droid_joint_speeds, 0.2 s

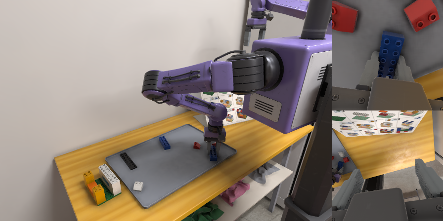R joints 127 54 75 93 65 131 172, 495 -278 474, 0 0 -100, 0 -100 0, 94. L joints 76 37 56 120 -104 -73 82, 302 116 23, 0 1 -100, -55 -84 0, 31. Torso joints 844. Base. Camera -330 700 640, 80 -42 -43, -47 -88 -2

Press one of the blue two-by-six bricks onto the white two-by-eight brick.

[0.00, 0.01, 0.00, 0.01, 0.00, 0.00, 0.00, 0.00, 0.08, 0.04, 0.01, 0.10, 0.07, -0.06, 0.02, 1.00, 0.000, 0.000, 0.000, 0.00]
